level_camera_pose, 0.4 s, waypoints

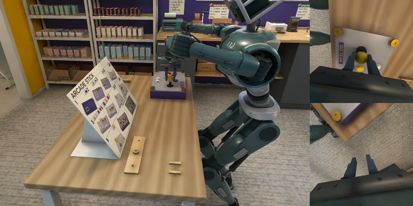R 208 450 1471, 0 100 0, -88 0 47, 29. L 88 470 1127, 0 100 0, -99 0 13, 33. Base. Camera 572, 0 49 87, 100 0 0
R552613618500600500412500547029 L522618532500600500401500513033 B500500500

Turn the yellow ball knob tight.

L522618532500600500447500585000
